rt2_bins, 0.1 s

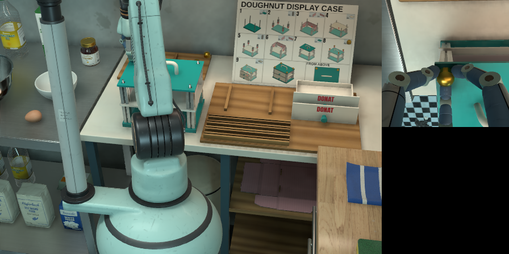R 479 197 183, 1 1 -100, -53 -85 -1, 21, tips 0 -18 147, 16 9 147, -16 10 147. Base. Camera -1022 -283 1088, 77 15 -61, 17 -99 -3

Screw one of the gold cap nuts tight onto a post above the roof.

0 128 128 128 128 128 128 208 128 126 128 130 129 128 126 129 128 128 128 128
